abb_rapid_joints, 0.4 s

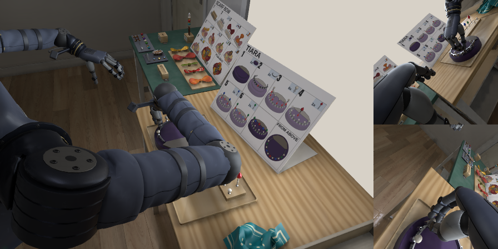R joints 62 14 -81 83 53 -51 10, 546 89 70, 7 -2 -100, 50 87 2, 1, tips 15 39 124, 23 55 125, 6 54 125, -10 42 58, -21 41 52. L joints 58 69 -72 75 142 -57 -86, 547 365 145, 15 -31 -94, -41 84 -35, 96, tips 15 12 123, 21 -106 124, 4 -106 125, -13 -107 122, -28 -104 102. Torso joints 772. Base. Camera 7 -477 738, 59 47 -66, 63 -78 1
T_ROB_R: MoveAbsJ [61.6,13.8,-81.5,82.7,52.6,-50.6,9.6], vmax, fine, tool0;
T_ROB_R: g_MoveTo 0.7;
T_ROB_R: Set_thumb [15.3,38.8,123.7];
T_ROB_R: Set_index [23.5,55.2,124.7];
T_ROB_R: Set_middle [5.8,53.8,124.8];
T_ROB_R: Set_ring [-9.8,42.1,57.6];
T_ROB_R: Set_little [-21.3,41.2,52.0];
T_ROB_L: MoveAbsJ [58.1,69.0,-71.8,74.7,142.3,-56.9,-85.7], vmax, fine, tool0;
T_ROB_L: g_MoveTo 96.0;
T_ROB_L: Set_thumb [15.0,12.0,123.1];
T_ROB_L: Set_index [21.1,-105.7,124.2];
T_ROB_L: Set_middle [4.0,-106.2,125.3];
T_ROB_L: Set_ring [-12.6,-106.9,121.5];
T_ROB_L: Set_little [-28.2,-104.4,102.2];
Set_torso [771.7];
Set_base [0.0,0.0,0.0];

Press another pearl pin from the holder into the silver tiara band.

T_ROB_R: MoveAbsJ [61.6,14.1,-81.4,83.1,52.6,-50.6,9.5], vmax, fine, tool0;
T_ROB_R: g_MoveTo 0.0;
T_ROB_R: Set_thumb [15.5,43.5,122.1];
T_ROB_R: Set_index [23.2,52.5,123.8];
T_ROB_R: Set_middle [5.8,52.5,124.3];
T_ROB_R: Set_ring [-9.9,42.2,57.4];
T_ROB_R: Set_little [-21.1,41.0,52.2];
T_ROB_L: Set_thumb [15.0,11.9,123.1];
